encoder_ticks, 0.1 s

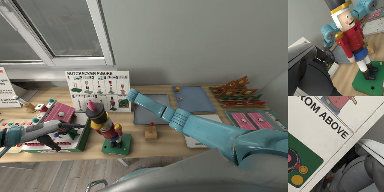R joints 43 2 -48 63 -3 -73 65, 574 -87 31, 0 0 -100, 94 -34 0, 11, tips 15 28 125, 16 65 125, 6 44 75. L joints 0 46 8 121 94 -79 -32, 335 239 203, -10 -35 -93, -50 83 -26, 72, tips 15 13 123, 15 -106 124, 6 -43 75. Torso joints 418. Base. Head -16 48. Camera 111 -22 623, 64 -18 -74, -28 -96 0
2535,2076,1503,2764,2010,1218,2783,11,15,28,125,16,65,125,6,44,75,2050,2572,2137,3422,3121,1146,1681,72,15,13,123,15,-106,124,6,-43,75,418,0,0,2048,1866,2595

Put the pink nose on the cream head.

2535,2076,1503,2764,2010,1219,2783,5,15,34,125,16,61,125,6,44,75,2050,2572,2137,3422,3121,1146,1681,72,15,13,123,15,-105,124,6,-43,75,418,0,0,2048,1867,2595
